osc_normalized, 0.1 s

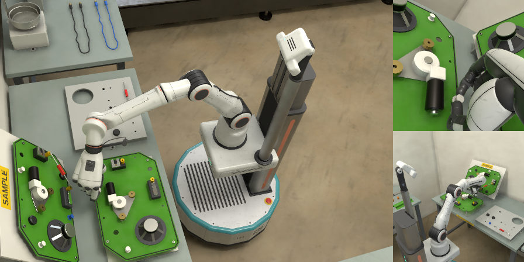R 719 245 43, 0 0 -100, 39 92 0, 3, tips 25 49 154, 26 82 156, 9 64 89, -14 61 80, -31 59 72. Base. Camera 690 1105 1601, -23 -55 -80, -96 26 9

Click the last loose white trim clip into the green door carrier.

[0.004, -0.008, -0.007, 0.000, 0.000, 0.000, 1.00, 0.001, 0.017, -0.006, 0.003, -0.020, -0.005, 0.000, 0.000, 0.000, 0.000, 0.000, 0.000, 0.000, 0.000, 0.000, 0.000, 0.000, 0.000]
